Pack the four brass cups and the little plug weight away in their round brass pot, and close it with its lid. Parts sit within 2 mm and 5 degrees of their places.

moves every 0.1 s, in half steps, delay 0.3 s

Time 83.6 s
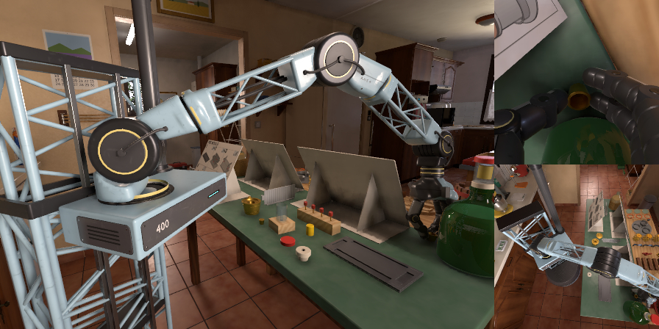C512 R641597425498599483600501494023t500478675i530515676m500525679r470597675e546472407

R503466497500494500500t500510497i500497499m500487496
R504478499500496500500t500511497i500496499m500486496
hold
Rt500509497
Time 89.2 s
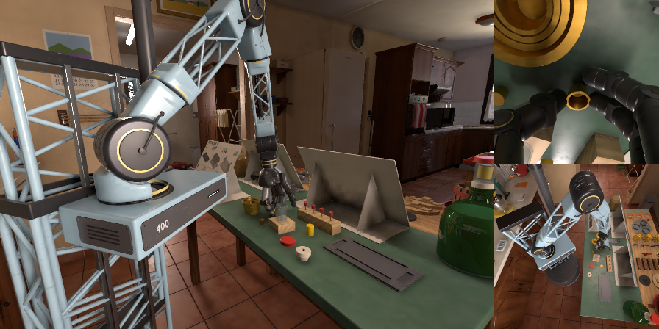C512 R523598481511599489567501574023t500477676i530516676m500523679r470594676e494426440

Rt500499500i500502500m500501500
Rt500498500i500503500m500502500
Rt500493500i500507501m500505500r500506497
Rt500491499i500512501m500508499r500518491
Rt500491499i500513501r500520489
Rt500494500i500510501m500504499r500516490
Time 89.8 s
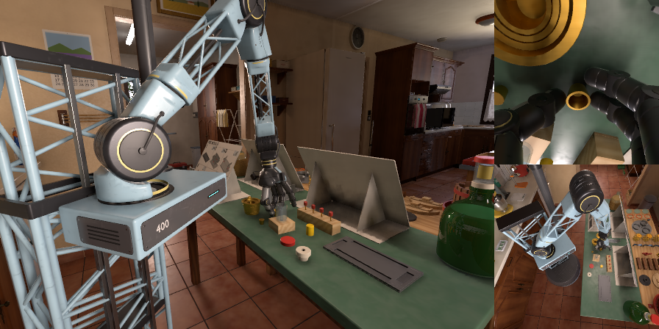C512 R523597480511599489567501574027t500475676i530517676m500526679r470594676e494426440

Rm500501500r500514490
Rr500511491
R500490500t500496500i500505500m500503500r500508493
R502478499503500503500t500492500i500508500m500507500r500503497
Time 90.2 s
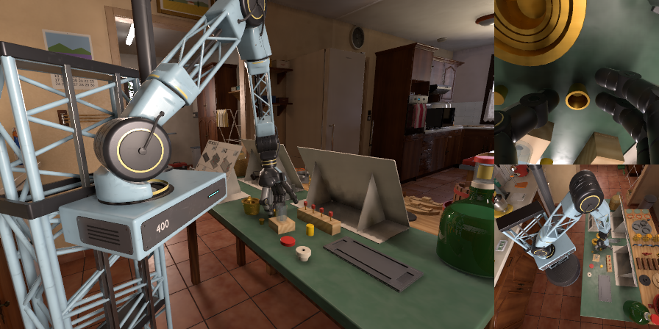C512 R523597480511599489567501574043t500467676i530530677m500533678r470613666e494426440

R501470497510500509500t500489500i500511500m500510500r500505496
R503468497513500514500t500489500i500511500m500510500r500505496e524482436
R506472498514500516500r500505496e524488441
R505480502511500513500m500504500e525496449
